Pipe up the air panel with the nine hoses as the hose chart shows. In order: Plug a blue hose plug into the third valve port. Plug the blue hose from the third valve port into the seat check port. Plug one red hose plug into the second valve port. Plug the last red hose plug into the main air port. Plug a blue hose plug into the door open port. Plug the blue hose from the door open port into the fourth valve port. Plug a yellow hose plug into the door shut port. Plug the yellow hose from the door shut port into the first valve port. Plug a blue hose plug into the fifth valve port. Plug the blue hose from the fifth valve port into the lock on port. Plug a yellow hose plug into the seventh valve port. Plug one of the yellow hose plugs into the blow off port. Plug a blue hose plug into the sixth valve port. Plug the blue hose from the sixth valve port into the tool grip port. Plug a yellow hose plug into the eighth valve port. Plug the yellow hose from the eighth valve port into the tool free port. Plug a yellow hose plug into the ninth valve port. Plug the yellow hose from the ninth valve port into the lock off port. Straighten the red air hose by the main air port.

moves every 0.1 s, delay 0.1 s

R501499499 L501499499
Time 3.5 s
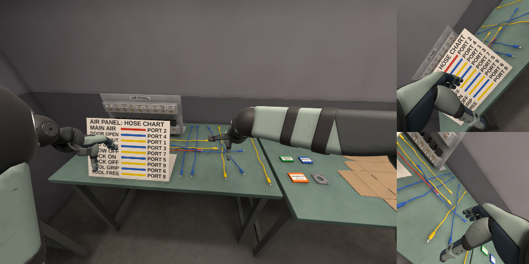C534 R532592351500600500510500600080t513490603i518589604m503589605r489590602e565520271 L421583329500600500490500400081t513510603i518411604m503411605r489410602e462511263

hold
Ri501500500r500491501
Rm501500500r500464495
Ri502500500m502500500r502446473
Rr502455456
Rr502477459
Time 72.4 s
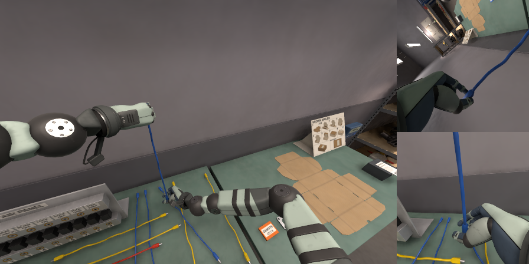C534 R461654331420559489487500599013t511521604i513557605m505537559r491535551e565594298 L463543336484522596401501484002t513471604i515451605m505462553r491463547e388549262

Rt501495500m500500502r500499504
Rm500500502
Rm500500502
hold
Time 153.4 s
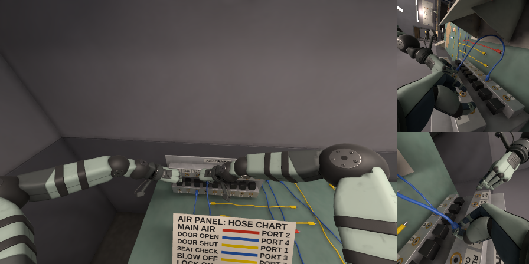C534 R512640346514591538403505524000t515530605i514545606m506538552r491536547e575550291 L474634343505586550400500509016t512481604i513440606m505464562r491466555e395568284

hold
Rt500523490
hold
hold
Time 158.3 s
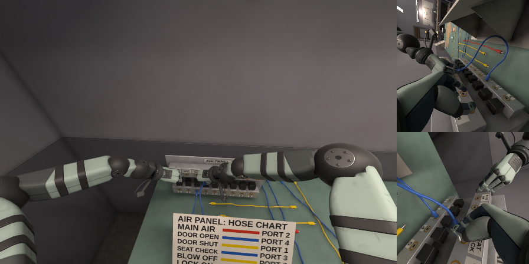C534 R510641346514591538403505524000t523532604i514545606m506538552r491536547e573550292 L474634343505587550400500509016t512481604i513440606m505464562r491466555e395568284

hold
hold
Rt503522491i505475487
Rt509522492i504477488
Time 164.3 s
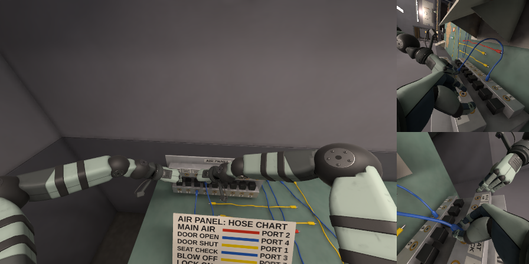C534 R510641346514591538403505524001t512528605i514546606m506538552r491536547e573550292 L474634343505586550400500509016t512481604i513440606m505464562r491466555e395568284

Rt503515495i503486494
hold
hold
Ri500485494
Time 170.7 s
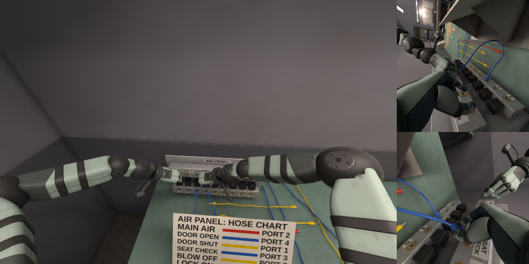C534 R511643345507590543400505507002t513528605i513547606m506538554r491535548e576552292 L474634343505586550400500509016t512481604i513440606m505464562r491466555e395568284

hold
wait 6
R501499499
R502499500
Re502504501
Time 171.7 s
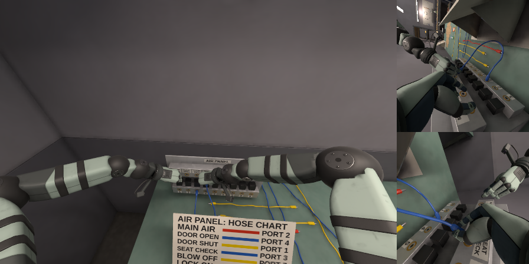C534 R510643345507590543400505507002t512528605i513547606m506538554r491535548e575552292 L474634343505586550400500509016t512481604i513440606m505464562r491466555e395568284

R502499500
R502499500
R502499500
R502499500
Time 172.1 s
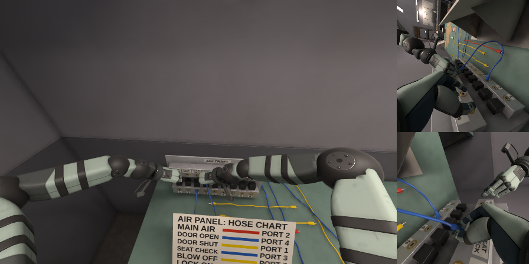C534 R511643346507590543400505507002t512528605i513547606m506538554r491535548e576553292 L474634343505586550400500509016t512481604i513440606m505464562r491466555e395568284

R502499500
R501499501
R501498501
hold
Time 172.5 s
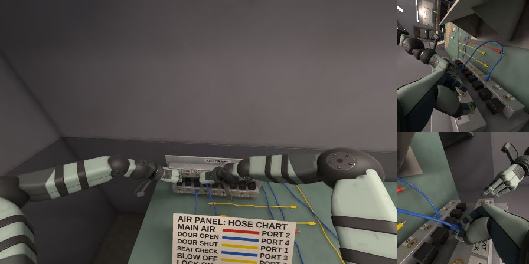C534 R511643346507590543400505507002t512528605i513547606m506538554r491535548e576553292 L474634343505586550400500509016t512481604i513440606m505464562r491466555e395568284

R501498500
R501498501
hold
hold
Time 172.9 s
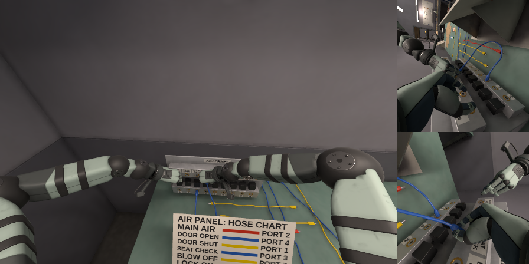C534 R512643347507590543400505507002t512528605i513547606m506538554r491535548e576553292 L474634343505586550400500509016t512481604i513440606m505464562r491466555e395568284

R500499499t500509498m500499501
hold
hold
hold
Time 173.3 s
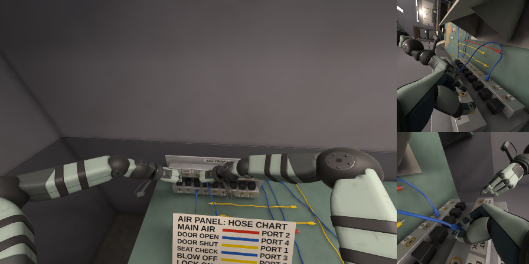C534 R511643347507590543400505507002t512527605i513546606m506537555r491535548e576553292 L474634343505586550400500509016t512481604i513440606m505464562r491466555e395568284

hold
hold
R500498498501500500500
hold
R500498498501500500500
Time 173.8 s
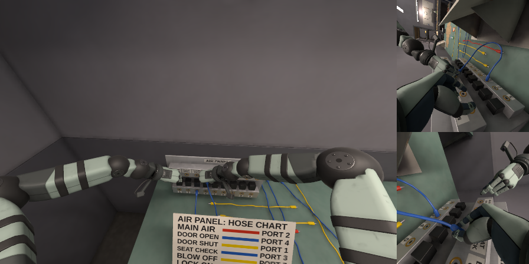C534 R511642347507590544400505507002t512527605i514546606m506537555r491535548e576553292 L474634343505587550400500509016t512481604i513440606m505464562r491466555e395568284

R500498499501500500500
R500497499
R500497498501499500500
hold
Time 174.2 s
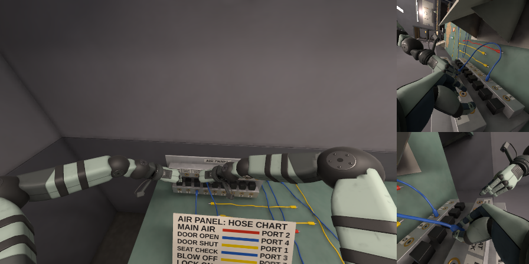C534 R511642347507589545400505506001t511527605i513546606m506537555r491535548e576552292 L474634343505586550400500509016t512481604i513440606m505464562r491466555e395568284

R501498498501500499500
R501497498
R500497498501500500500
R500497498
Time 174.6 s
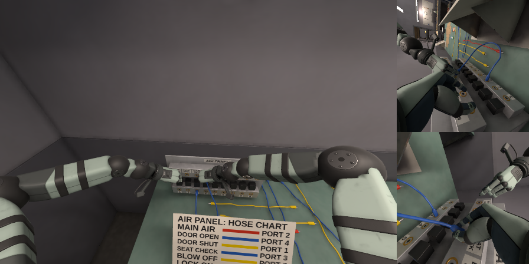C534 R511641347508589546400505506001t511527605i513546606m506537555r491535548e576551291 L474634343505587550400500509016t512481604i513440606m505464562r491466555e395568284

R501498498502500500500
R501498498
R501497498t503509497i501492497
R500497498501500500500
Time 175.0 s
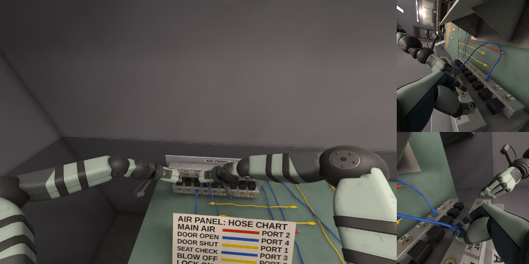C534 R511640346508588547400505506001t511527605i513546606m506537555r491535548e576551291 L474634343505587550400500509016t512481604i513440606m505464562r491466555e395568284

R500497499
R500498499501499500500
R500497498
R500498498501500500500
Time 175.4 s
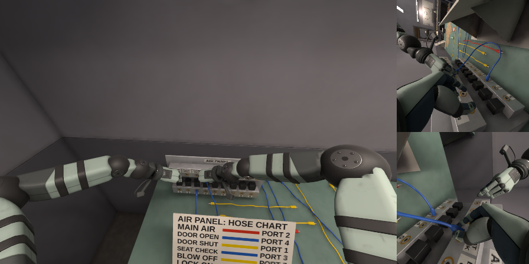C534 R511639347507587548400505506002t511527605i513546606m506537555r491535548e576550291 L474634343505586550400500509016t512481604i513440606m505464562r491466555e395568284

R500497499
R501498499501500500500
R501498499
hold
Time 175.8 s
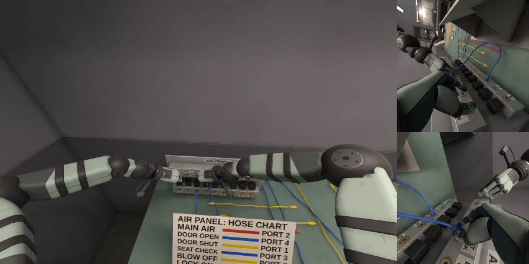C534 R510639347508587549400505506002t511527605i513546606m506537555r491535548e576550291 L474634343505586550400500509016t512481604i513440606m505464562r491466555e395568284

hold
hold
hold
hold
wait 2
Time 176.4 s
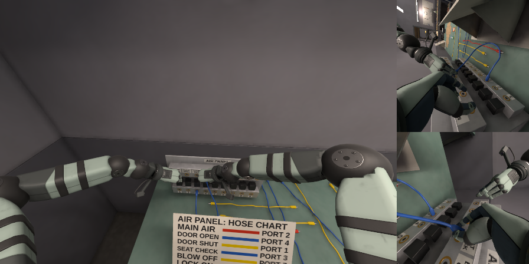C534 R510638347508587550400505506002t511527605i513547606m506537555r491535548e576550291 L474634343505587550400500509016t512481604i513440606m505464562r491466555e395568284

hold
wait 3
R501499498
R504502497
R508505495498501500500
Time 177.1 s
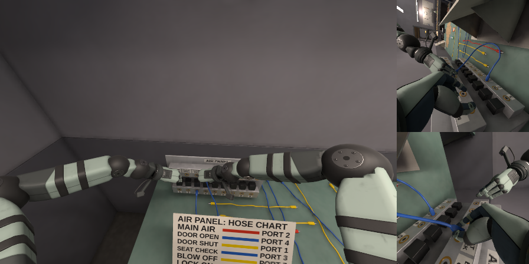C534 R510638346508587550400505506002t511527605i513547606m506537555r491535548e576550291 L474634343505587550400500509016t512481604i513440606m505464562r491466555e395568284

R512509493496501500500
R517511491496501501500
R522514490495502501500
R526516491494503501500
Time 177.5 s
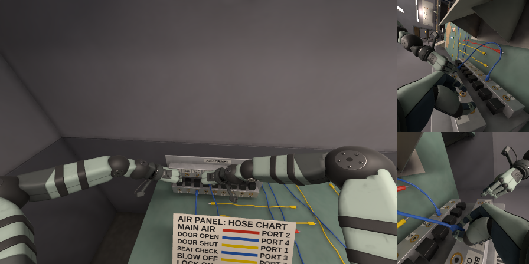C534 R515642344508588546400506507002t512527605i513547606m506537555r491535548e579551290 L474634343505586550400500509016t512481604i513440606m505464562r491466555e395568284

R528517493495503501500e519513497
R530516495498503501500
R530516495499504501500
R530515495500504501500
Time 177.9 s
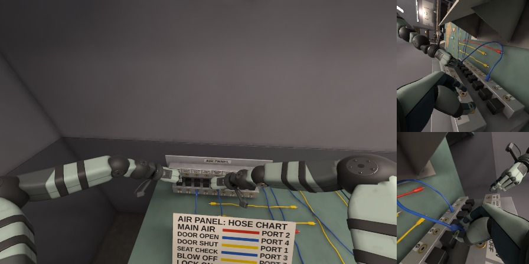C534 R528650341509591540401505511002t512527605i513547606m506537555r491535548e589556288 L474634343505587550400500509016t512481604i513440606m505464562r491466555e395568284

R531515495500504501500
R531514496500504501500
R532514496500504501500
R532514496500504501500
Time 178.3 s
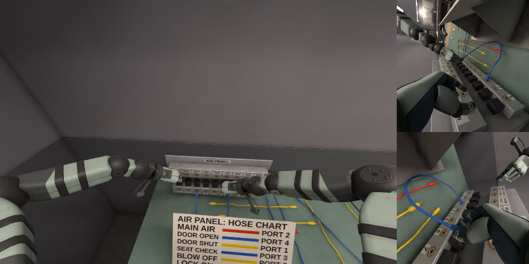C534 R539656340510592539401503517002t512527605i513547606m506537555r491535548e595559285 L474634343505586550400500509016t512481604i513440606m505464562r491466555e395568284

R532514496499504501500e519514490
R532513496499504501500
R532513496500504501500
R531512495500504501500
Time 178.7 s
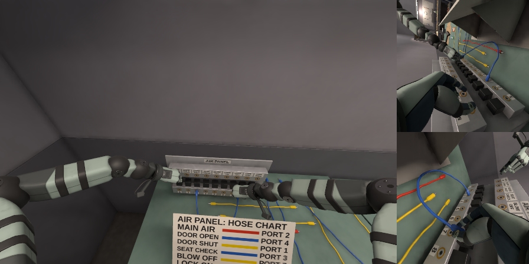C534 R554663339510592537403502523002t512527605i513547606m506537555r491535548e604566280 L474635343505586550400500509016t512481604i513440606m505464562r491466555e395569284

R529512496500504501500
R528512496500504501500
R528512496500506501500
R527511496500508501500
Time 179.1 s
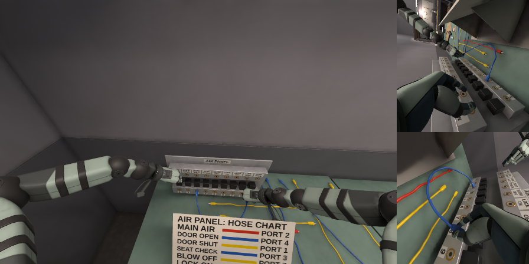C534 R566669338511592536404500529002t513527605i513547606m506537555r491535548e609569276 L474635343505587550400500509016t512481604i513440606m505464562r491466555e395569284

R526512495500510500500
R524512495500511500500
R523511494500511500500
R523511494500512500500
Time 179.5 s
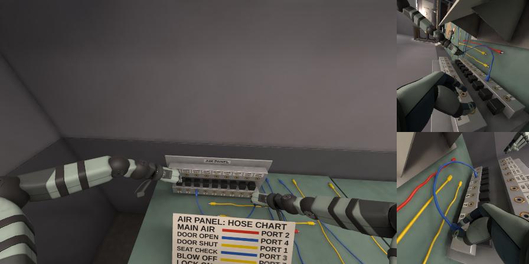C534 R577674336516593534410500543002t513527605i513547606m506537555r491535548e613573272 L474635343505586550400500509016t512481604i513440606m505464562r491466555e395569284

R522510495500512500500
R522510494500511499500e507510491
R519508495500510499500t499509498
R514506495500508500500
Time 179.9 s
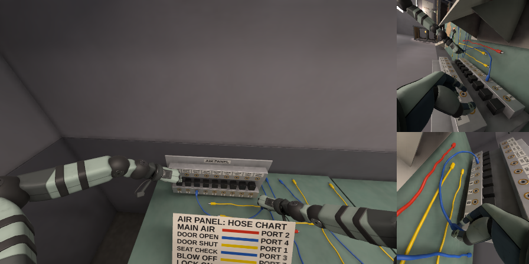C534 R586677334521593531417500556002t513527605i513547606m506537555r491535548e615575270 L474634343505586550400500509016t512481604i513440606m505464562r491466555e395568284

R510504496501506500500
R508504496500505500500
hold
hold
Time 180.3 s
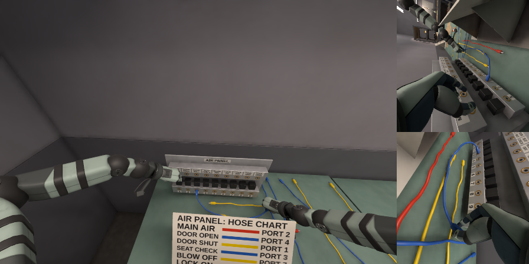C534 R591679333524593529423500564002t513527605i513547606m506537555r491535548e617577267 L474633343505586550400500509016t512481604i513440606m505464562r491466555e394568284

hold
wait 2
R499498500t498509497
R498498500
hold
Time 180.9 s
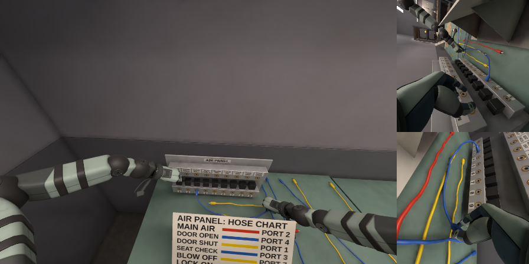C534 R591679333524593529423500564002t513527605i513547606m506537555r491535548e617576268 L474633343505586550400500509016t512481604i513440606m505464562r491466555e394568284

hold
hold
Rt499507498i501493498m499500502
hold
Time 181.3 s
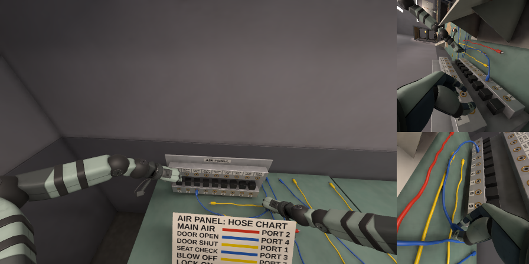C534 R591679333524593529423500564002t512527605i513547606m506537555r491535548e617576268 L474633343505587550400500509016t512481604i513440606m505464562r491466555e394568284

hold
R500500499m500500502
hold
Rm500500502
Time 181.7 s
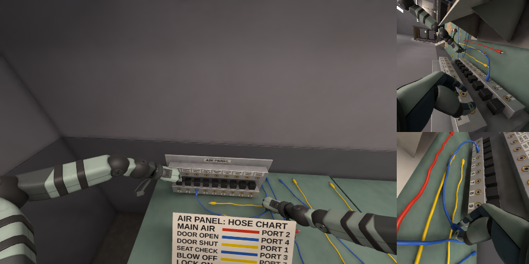C534 R591679333524593529423500564002t512527605i513547606m505537558r491535548e617576268 L474633343505586550400500509016t512481604i513440606m505464562r491466555e394568284

Rm500500502
hold
hold
hold
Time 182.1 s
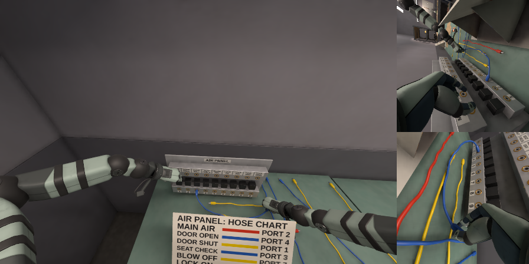C534 R591679333524593529423500564002t512527605i513547606m505537560r491535548e617577268 L474633343505586550400500509016t512481604i513440606m505464562r491466555e394568284

hold
hold
hold
hold
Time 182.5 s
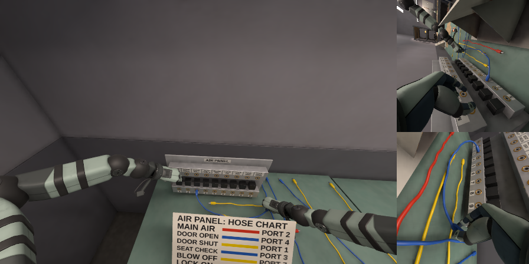C534 R591679333524593529423500564002t512527605i513547606m505537560r491535548e617577268 L474633343505586550400500509016t512481604i513440606m505464562r491466555e394568284

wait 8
Rm500499500
Rm500500502
hold
hold
Rm500500502
hold
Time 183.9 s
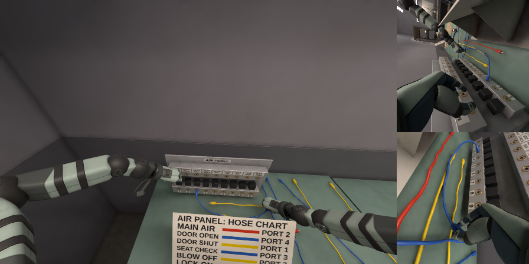C534 R591679333524593529423500564002t512527605i513547606m505537562r491535548e617577268 L474633343505586550400500509016t512481604i513440606m505464562r491466555e394568284

hold
Rm500500502
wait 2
R500499499500501500500
R500500499500502501500
R499502499499503501500
R499504499499505502500
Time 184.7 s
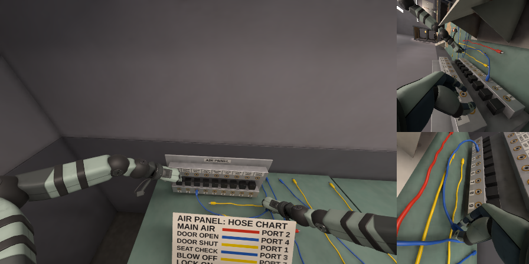C534 R591680333524593528425500566002t512527605i513548606m505536564r491535548e617577268 L474633343505586550400500509016t512481604i513440606m505464562r491466555e394568284

R498504500498506502500
R498504499498507503500
R498505499498507503500
R499505499498507502500
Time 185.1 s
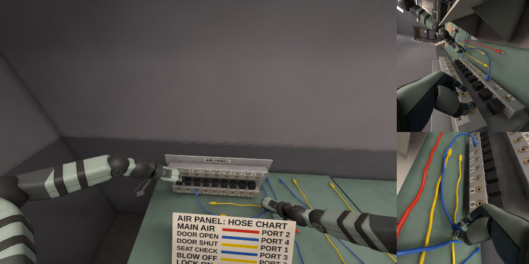C534 R590682333523595523431499572002t512527605i513548606m505536564r491535548e616579269 L474633343505587550400500509016t512481604i513440606m505464562r491466555e394568284

R499505500498506502500
R498505499498506503500
R498505499498507503500
R499504500498507502500
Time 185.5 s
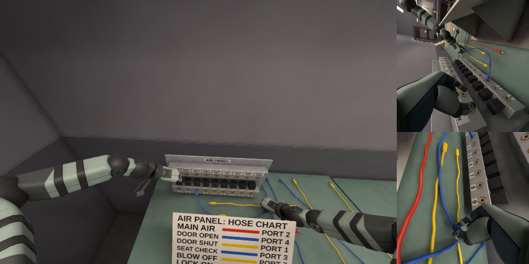C534 R590684333521596518437499578002t511527605i513548606m505536564r491535548e615580270 L474633343505587550400500509016t512481604i513440606m505464562r491466555e394568284

R499504500498507502500
R498504499498506503500
R499504499498506503500
R499504499499505502500
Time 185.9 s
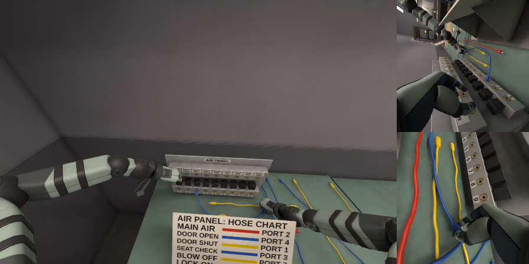C534 R589687333519597513446499584002t511527605i513548606m505536564r491535548e614582271 L474633343505587550400500509016t512481604i513440606m505464562r491466555e394568284

R499502499499503501500
hold
R500499499500501500500
hold
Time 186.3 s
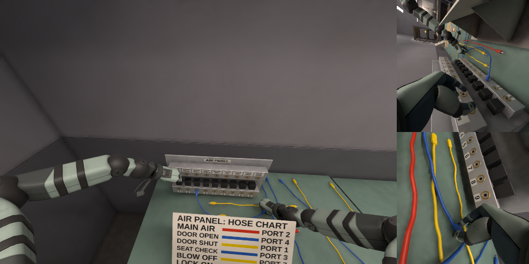C534 R589688333518598511450500586002t511527605i513548606m505536564r491535548e614582271 L474633343505587550400500509016t512481604i513440606m505464562r491466555e394568284

hold
Rt500505499i501495499m500500501
Rt500501500i500498500
Rt500499500i500500499m500500499
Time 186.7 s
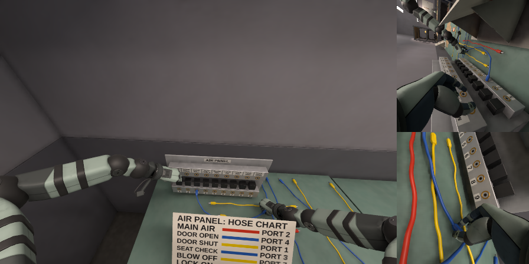C534 R589688333518598511450500587002t511527605i513548606m505536565r491535548e614582271 L474633343505586550400500509016t512481604i513440606m505464562r491466555e394568284

Ri500500499m500500499
Rt500499500i500501500
Ri500503500
Rt500498499i499506499
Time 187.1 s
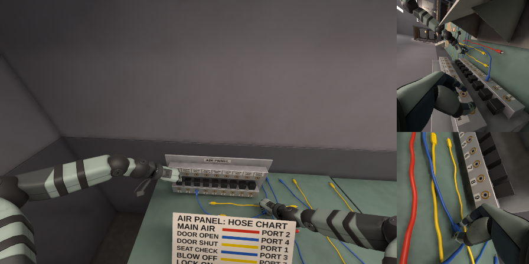C534 R589688333518598511450500587005t511524605i513547606m505536564r491535548e614582271 L474633343505586550400500509016t512481604i513440606m505464562r491466555e394568284

Rt501494499i499515499r500499502
Rt501491499i499516497m500500499r500499504
Ri499511499r500499505
Rt501497500i500504500r500499505
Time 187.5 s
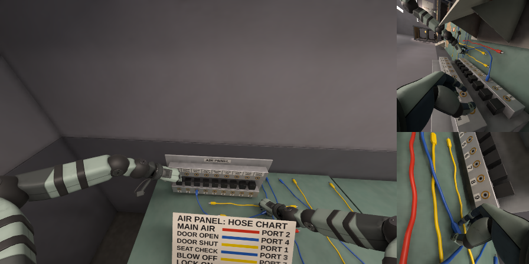C534 R589688333518598511450500587014t512520604i513558605m505536564r491535550e614582271 L474633343505586550400500509016t512481604i513440606m505464562r491466555e394568284

Ri500499501m500500499
Rt500502500r500500502
Rt500502500r500500501
Rr500500501
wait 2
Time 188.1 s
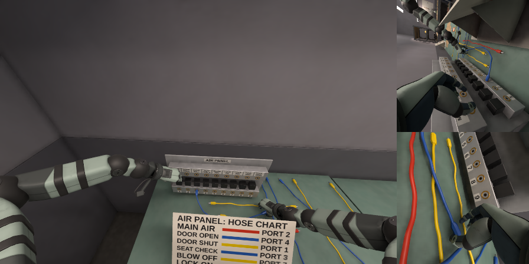C534 R589688333518598511450500587018t512518604i513561606m505536562r491534555e614582271 L474633343505586550400500509016t512481604i513440606m505464562r491466555e394568284

R499490500
R499481500
R500476500
R500478500
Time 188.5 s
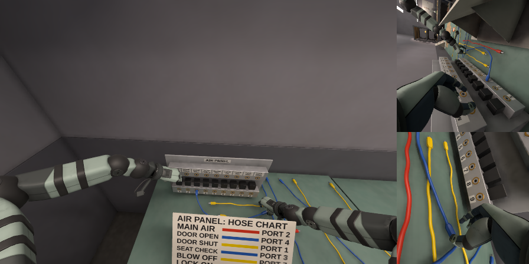C534 R589683333518598511450500587018t512518604i513561606m505536562r491534555e615580270 L474633343505587550400500509016t512481604i513440606m505464562r491466555e394568284

R500485500
R500494499
hold
hold
hold
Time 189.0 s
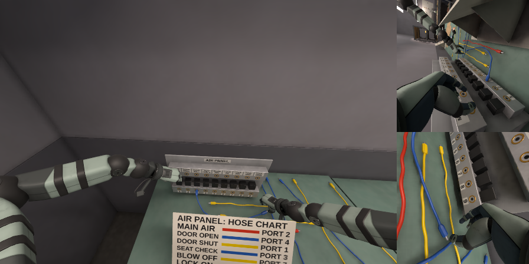C534 R589678333518598511450500587018t512518604i513561606m505536562r491534555e616575269 L474633343505587550400500509016t512481604i513440606m505464562r491466555e394568284

hold
Rt500499500i500501500
Rt500493501i501508501m500501509
Rt500483502i502517501m499509527
Rt500475500i504521500m499533540
Rt501477498i506520498m500550534
Rm501541517
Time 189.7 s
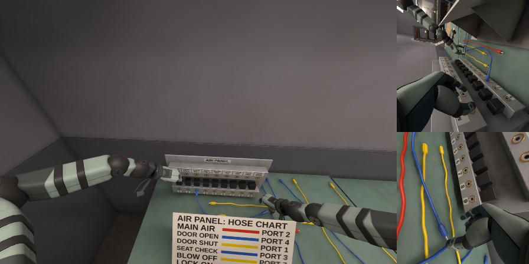C534 R589678333518598511450500587054t512499606i515580607m504552596r491534555e616575269 L474633343505587550400500509016t512481604i513440606m505464562r491466555e394568284

Rm502527503
Rm501511499
Rt500499500i501501500
Rt500503501i501497501m500494500
